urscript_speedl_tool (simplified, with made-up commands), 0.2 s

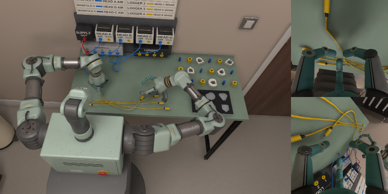R 49 1092 741, -76 64 11, -63 -77 10, 59, tips 0 -38 147, 32 19 146, -32 19 146. L -219 1129 760, 0 100 0, 75 0 66, 19, tips 0 18 133, 15 -9 133, -15 -9 133. Base. Camera 2035, 4 85 53, 100 -5 0

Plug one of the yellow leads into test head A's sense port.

right: speedl(in_tool([0.000, -0.001, -0.001, 0.00, 0.00, 0.00]), a=5)
right: rq_move(149)
right: set_thumb([0.000, 0.000, 0.000])
right: set_index([0.000, 0.000, 0.000])
right: set_middle([0.000, 0.000, 0.000])
left: speedl(in_tool([-0.003, -0.005, 0.051, 0.00, 0.00, 0.05]), a=5)
left: rq_move(220)
left: set_thumb([0.000, 0.000, 0.000])
left: set_index([0.000, 0.000, 0.000])
left: set_middle([0.000, 0.000, 0.000])
set_base([0.000, 0.000, 0.00])
